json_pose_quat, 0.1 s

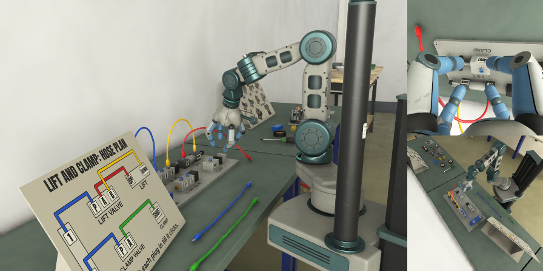R 544 -23 125, 35 -8 -93, 42 91 7, 56, tips 0 -37 158, 37 0 158, 0 38 158, -38 0 158. Base. Camera -464 916 521, 74 -62 -26, -65 -76 -3
{"arm": {"position": [0.544, -0.023, 0.125], "rotation": [0.181, 0.217, 0.959, -0.003], "gripper": 0.056, "thumb": [0.000, -0.037, 0.158], "index": [0.037, 0.000, 0.158], "middle": [0.000, 0.038, 0.158], "ring": [-0.038, 0.000, 0.158]}, "base": [0.000, 0.000, 0.000]}

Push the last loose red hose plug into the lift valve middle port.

{"arm": {"position": [0.534, -0.066, 0.133], "rotation": [0.124, 0.110, 0.986, 0.000], "index": [0.038, 0.000, 0.158]}}
